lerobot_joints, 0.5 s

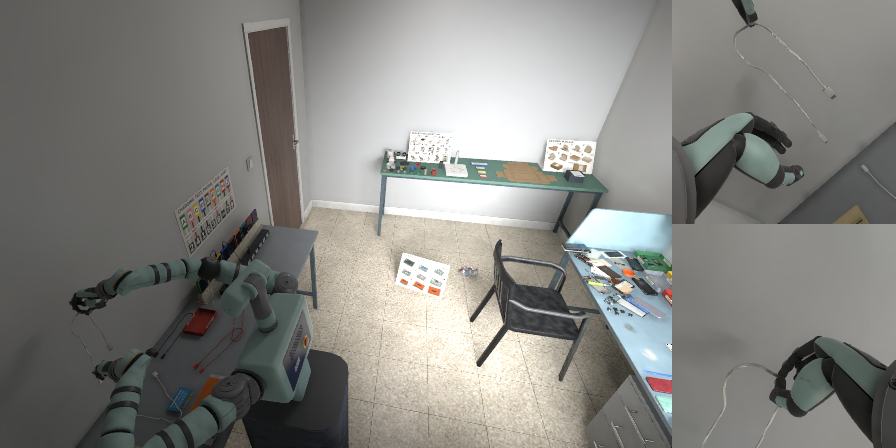R joints 124 17 -62 48 79 -79 94, 637 140 1307, 39 35 -85, 92 -7 39, 0, tips 15 32 91, 17 44 92, 5 37 55. L joints 91 90 -60 131 84 -84 96, 501 244 1145, 34 0 -94, -94 -1 -34, 28, tips 13 -19 104, 18 -60 105, 4 -60 106. Torso joints 236. Base. Camera -353 694 2147, 18 -81 -55, -98 -21 -1
{"right_j1.pos": 123.5, "right_j2.pos": 16.6, "right_j3.pos": -62.4, "right_j4.pos": 48.1, "right_j5.pos": 79.3, "right_j6.pos": -79.1, "right_j7.pos": 93.6, "right_grip.pos": 0, "right_thumb_x.pos": 15.0, "right_thumb_y.pos": 31.7, "right_thumb_z.pos": 90.5, "right_index_x.pos": 16.7, "right_index_y.pos": 43.6, "right_index_z.pos": 91.5, "right_middle_x.pos": 5.4, "right_middle_y.pos": 36.8, "right_middle_z.pos": 54.6, "left_j1.pos": 91.2, "left_j2.pos": 90.2, "left_j3.pos": -60.2, "left_j4.pos": 130.7, "left_j5.pos": 83.9, "left_j6.pos": -83.7, "left_j7.pos": 95.9, "left_grip.pos": 35, "left_thumb_x.pos": 12.6, "left_thumb_y.pos": -19.4, "left_thumb_z.pos": 104.1, "left_index_x.pos": 18.2, "left_index_y.pos": -59.6, "left_index_z.pos": 105.1, "left_middle_x.pos": 4.1, "left_middle_y.pos": -60.0, "left_middle_z.pos": 105.6, "t1.pos": 235.6, "forward.pos": 0.0, "left.pos": 0.0, "turn_left.pos": 0.0}

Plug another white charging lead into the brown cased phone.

{"right_j1.pos": 123.4, "right_j2.pos": 16.9, "right_j3.pos": -62.4, "right_j4.pos": 48.5, "right_j5.pos": 79.4, "right_j6.pos": -79.2, "right_j7.pos": 93.7, "right_grip.pos": 1, "right_thumb_x.pos": 15.7, "right_thumb_y.pos": 35.8, "right_thumb_z.pos": 88.8, "right_index_x.pos": 17.0, "right_index_y.pos": 40.1, "right_index_z.pos": 89.6, "right_middle_x.pos": 5.4, "right_middle_y.pos": 36.8, "right_middle_z.pos": 54.5, "left_j1.pos": 91.3, "left_j2.pos": 90.0, "left_j3.pos": -60.3, "left_j4.pos": 130.7, "left_j5.pos": 84.0, "left_j6.pos": -83.9, "left_j7.pos": 96.0, "left_grip.pos": 35, "left_thumb_x.pos": 11.9, "left_thumb_y.pos": -19.3, "left_thumb_z.pos": 104.3, "left_index_x.pos": 18.1, "left_index_y.pos": -59.5, "left_index_z.pos": 105.4, "left_middle_x.pos": 4.3, "left_middle_y.pos": -60.1, "left_middle_z.pos": 105.6, "t1.pos": 235.6, "forward.pos": 0.0, "left.pos": -1.7, "turn_left.pos": 0.0}
